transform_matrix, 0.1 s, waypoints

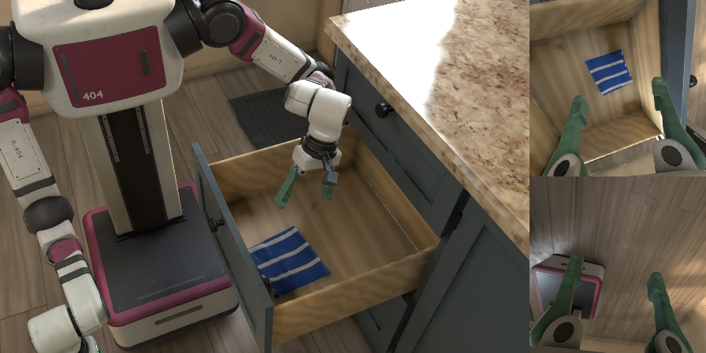R 466 -212 534, 0 0 -100, 0 -100 0, 100. L 336 296 703, 10 -23 -97, 3 -97 23, 100. Camera 913 -46 1506, -61 27 -74, 39 92 1
right matrix: 1.000 0.000 0.000 0.466 0.000 -1.000 0.000 -0.212 0.000 0.000 -1.000 0.534; gripper: 0.100
left matrix: 0.995 0.031 0.098 0.336 0.053 -0.972 -0.231 0.296 0.088 0.235 -0.968 0.703; gripper: 0.100

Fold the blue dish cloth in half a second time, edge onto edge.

done
